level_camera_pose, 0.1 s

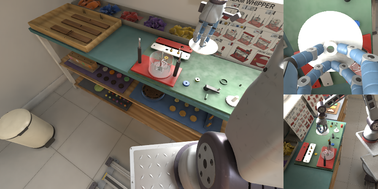R 260 338 509, 0 100 0, -67 0 -74, 21, tips 18 -18 146, 18 18 146, -18 6 146, -18 -5 146. Head -5 56. Camera 534, 0 83 55, 100 0 0
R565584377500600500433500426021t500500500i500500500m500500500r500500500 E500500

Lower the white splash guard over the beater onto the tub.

R552580377500600500437500422006t500512495i500481493m500483491r500517491
